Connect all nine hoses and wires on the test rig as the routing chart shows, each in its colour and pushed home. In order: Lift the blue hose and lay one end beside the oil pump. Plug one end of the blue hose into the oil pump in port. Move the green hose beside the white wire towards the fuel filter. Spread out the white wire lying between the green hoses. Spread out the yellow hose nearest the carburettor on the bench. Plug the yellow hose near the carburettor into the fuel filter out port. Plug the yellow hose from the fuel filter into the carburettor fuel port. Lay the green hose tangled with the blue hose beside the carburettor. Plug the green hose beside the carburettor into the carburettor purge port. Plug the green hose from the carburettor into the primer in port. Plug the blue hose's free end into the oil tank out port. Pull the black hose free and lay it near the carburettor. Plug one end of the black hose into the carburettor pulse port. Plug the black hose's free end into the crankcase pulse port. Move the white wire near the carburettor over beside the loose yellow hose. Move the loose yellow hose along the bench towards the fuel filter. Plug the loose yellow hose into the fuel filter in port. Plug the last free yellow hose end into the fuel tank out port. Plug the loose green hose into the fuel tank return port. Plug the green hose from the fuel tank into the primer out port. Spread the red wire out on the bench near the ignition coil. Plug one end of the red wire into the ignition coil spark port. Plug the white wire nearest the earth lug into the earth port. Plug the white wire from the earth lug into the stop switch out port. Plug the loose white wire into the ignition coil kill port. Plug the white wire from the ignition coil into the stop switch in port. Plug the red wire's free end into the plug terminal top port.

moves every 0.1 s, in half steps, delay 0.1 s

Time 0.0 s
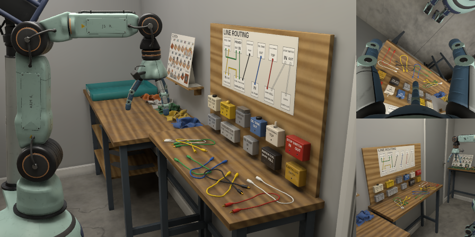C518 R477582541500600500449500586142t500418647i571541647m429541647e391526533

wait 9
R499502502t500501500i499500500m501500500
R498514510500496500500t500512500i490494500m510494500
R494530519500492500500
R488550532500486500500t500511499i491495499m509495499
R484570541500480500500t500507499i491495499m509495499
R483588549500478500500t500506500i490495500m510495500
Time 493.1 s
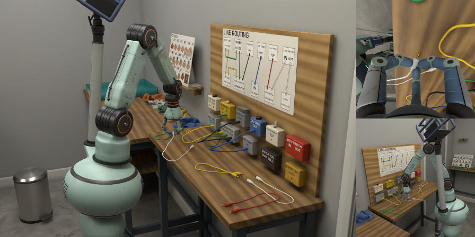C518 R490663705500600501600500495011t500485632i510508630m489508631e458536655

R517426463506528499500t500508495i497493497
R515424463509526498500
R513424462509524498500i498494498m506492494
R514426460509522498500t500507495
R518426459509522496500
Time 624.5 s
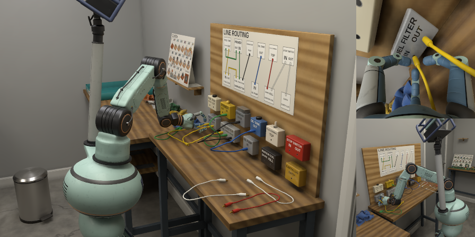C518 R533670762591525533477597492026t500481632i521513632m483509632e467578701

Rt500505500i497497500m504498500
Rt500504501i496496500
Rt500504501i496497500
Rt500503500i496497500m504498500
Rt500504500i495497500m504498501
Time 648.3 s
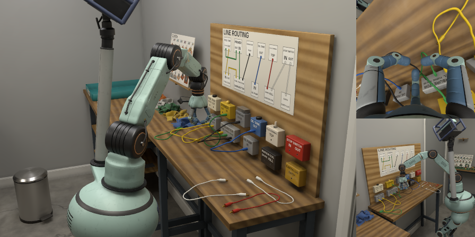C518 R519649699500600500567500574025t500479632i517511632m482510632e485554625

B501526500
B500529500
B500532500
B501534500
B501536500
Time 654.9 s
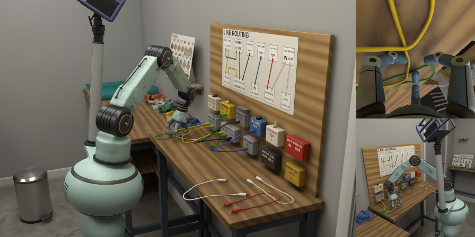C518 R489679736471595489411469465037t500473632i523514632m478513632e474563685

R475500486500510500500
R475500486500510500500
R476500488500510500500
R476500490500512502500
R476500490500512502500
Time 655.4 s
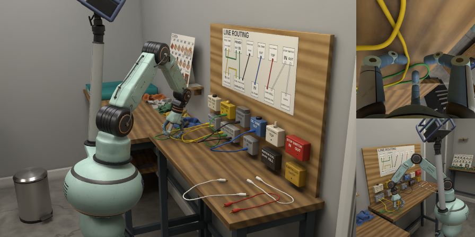C518 R482679732470595493408470475037t500473632i523514632m478513632e472558682

R480502489500508500500
R487502493500504500500
hold
hold
hold
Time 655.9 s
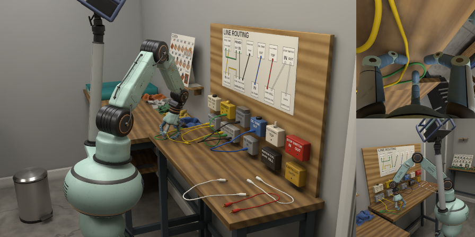C518 R478679730470595494407469480037t500473632i523514632m478513632e470556681

hold
hold
hold
R491500496500502500500
R481500491500504500500
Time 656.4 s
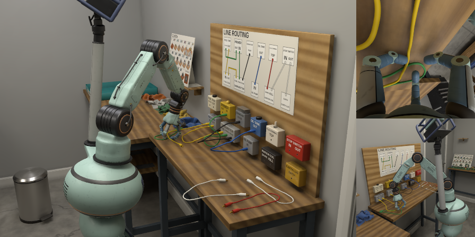C518 R478679730470595494407469480037t500473632i523514632m478513632e470556681

R476500488500504500500t500500501
R478498489500504500500
hold
R500500500500502502500
R509500506
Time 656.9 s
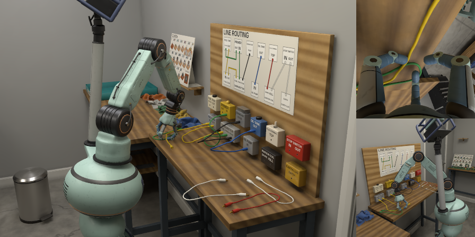C518 R474679728470595495406470483037t500473633i523514632m478513632e468553680

R515500508
R517500508
R516498510t500500499
R516496510500502498500
R514494510499504496500
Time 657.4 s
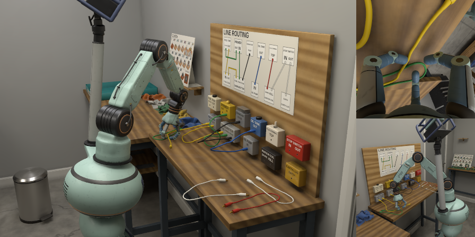C518 R477679730469595495406469483037t500473633i523514632m478513632e470555680

R508482508500512490500
R502472507502520484500t500505500i496497500m504498500
R501466504501526478500
R503468503500528475500m504498500
R507474498498534473500t500499500i499500500m501499500
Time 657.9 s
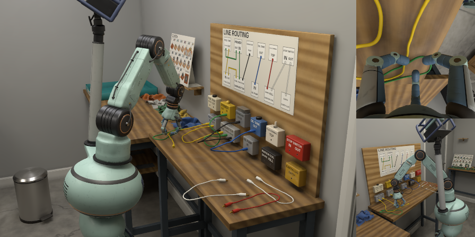C518 R480673732480598499402480497031t500477632i521512632m480512632e466550677

R512482493497540468500t500502499i496498498m504498498
R513488489494542466500t500500499i498499499m502499499
R513492487490544467500t500504498i494497497m506497497
R515492487488546466500t500501500i499500500m501500500
R516492485485546468500t500503499i496498498m504497498
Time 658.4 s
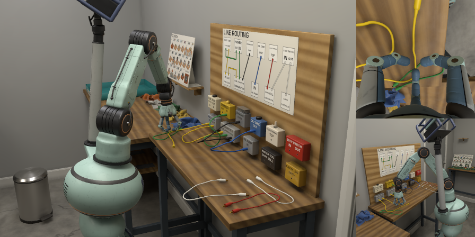C518 R484668729511599495408512537021t500480631i516509630m485509630e459544674

R515492487483544469500t500499501i503501502m497502502
R515494487478546470500t500499501
R516496485476546472500t500499502
R514496485476546474500m498501501
R516494485473544477500
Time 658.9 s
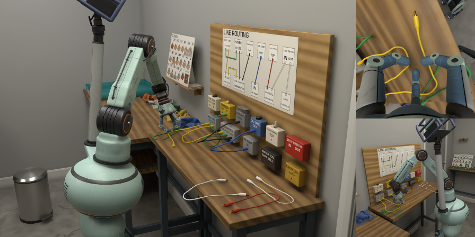C518 R489666724531590468438544565024t500479632i518510632m483510632e456549682

R515494487472542481500
R513496491477536484500
R510498494482526489500
R505500497489512495500
hold
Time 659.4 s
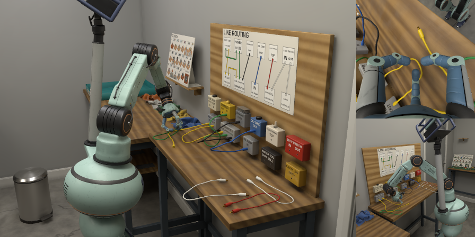C518 R492664721528577442466564569025t500480633i518510632m482510632e458560693

R500500498
hold
R500500500
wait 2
R500500498502508500500
R501502494502516500500
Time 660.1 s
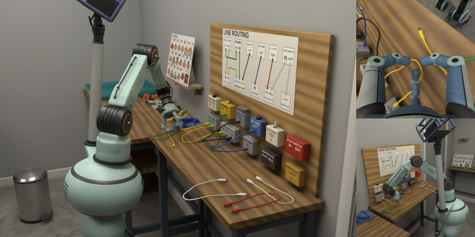C518 R492664721528575441468566568025t500480633i518510632m482510632e459561693

R502502490502524500500
R503500488502532500500
R503500488500536500500
R502500490498534500500
R502500492498526500500
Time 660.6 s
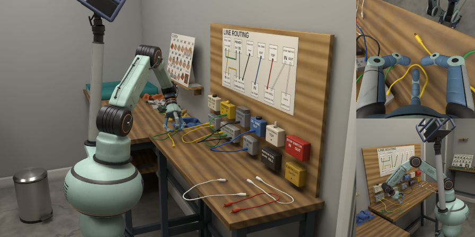C518 R492665718513576437485565575025t500480633i518510632m482510632e463563693

R501500494498518500500
hold
hold
hold
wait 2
R496508485500502500500
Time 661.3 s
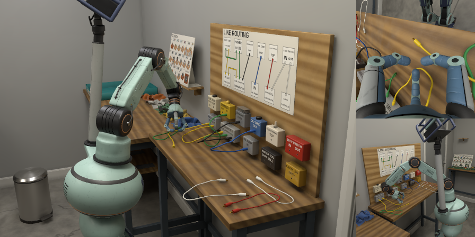C518 R492664717504575434496566575025t500480633i518510632m482510632e466565693

R491516467500504500500
R489524452500506500500
R487532443500506502500
R486540445500506502500
R489544458
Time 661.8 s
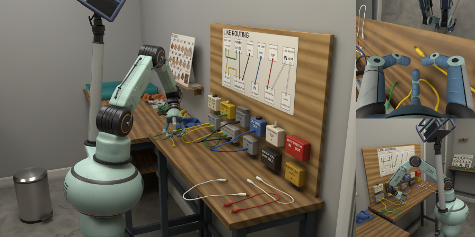C518 R490669709502575434499566575025t500480633i518510632m482510632e467562690

R495538478502502500500
R500530492
R500516498
hold
hold
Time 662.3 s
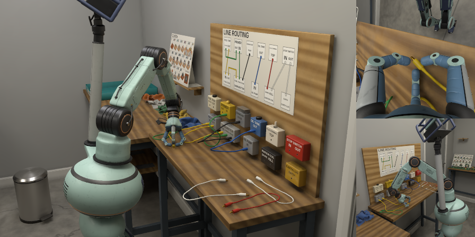C518 R488679701500576435500565576025t500480633i518510632m482510632e469564691

hold
hold
R501506502498502500500
R501510504498504500500
hold
Rt500506500i496500501m504500501
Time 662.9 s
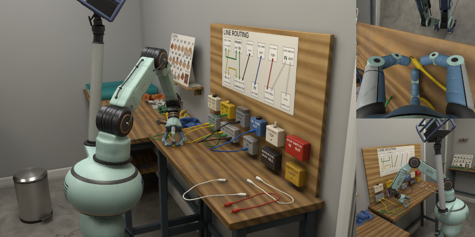C518 R488679702499575434502566575023t500480633i518507632m483508631e469565691

hold
Ri495501501m504500501
Rt500504499i495500500m505500500
Rt500504499i495500500m505500500
Rt500503500i495500500m505500501
